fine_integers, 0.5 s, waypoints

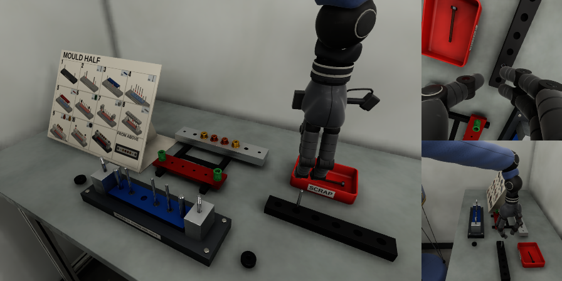R 751 -408 130, 1 0 -100, -96 -28 -1, 22, tips 0 -23 176, 15 21 178, -15 22 178. Base. Camera 319 -420 435, 74 40 -54, 47 -88 -1
75144,-40829,13048,-25078,18856,-129,2228,0,-2317,17648,1517,2150,17801,-1517,2170,17811,0,0,0

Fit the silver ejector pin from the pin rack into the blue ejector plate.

71895,-40175,12847,-26481,16847,44,2222,0,-2289,17652,1517,2136,17792,-1517,2181,17805,-20,-15,-2
